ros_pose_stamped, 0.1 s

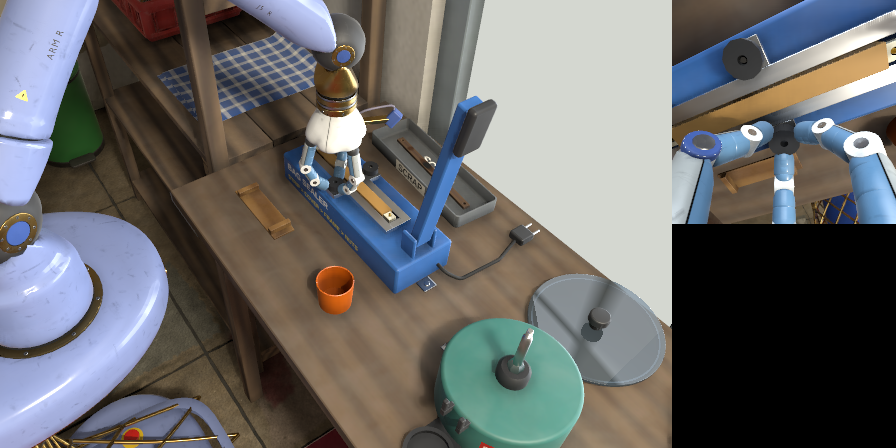R 528 -3 888, -1 1 -100, -80 -60 0, 20, tips 0 -19 146, 16 9 146, -15 9 145. Base. Camera 112 -605 1562, 39 56 -73, 82 -57 0
pose: {position: {x: 0.5284, y: -0.0025, z: 0.8881}, orientation: {x: -0.894, y: 0.447, z: 0.006, w: 0.003}}
gripper: {position: 0.0205}
thumb: {thumb_x: 0.0000, thumb_y: -0.0187, thumb_z: 0.1462}
index: {index_x: 0.0160, index_y: 0.0090, index_z: 0.1456}
middle: {middle_x: -0.0152, middle_y: 0.0088, middle_z: 0.1454}
base: {forward: 0.0000, left: 0.0000, turn_left: 0.000}

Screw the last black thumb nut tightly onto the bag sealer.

pose: {position: {x: 0.5279, y: -0.0032, z: 0.8889}, orientation: {x: -0.754, y: 0.657, z: 0.005, w: 0.000}}
gripper: {position: 0.0056}
thumb: {thumb_x: 0.0000, thumb_y: -0.0073, thumb_z: 0.1411}
index: {index_x: 0.0015, index_y: 0.0018, index_z: 0.1377}
middle: {middle_x: -0.0026, middle_y: 0.0016, middle_z: 0.1386}
base: {forward: 0.0000, left: -0.0001, turn_left: -0.001}
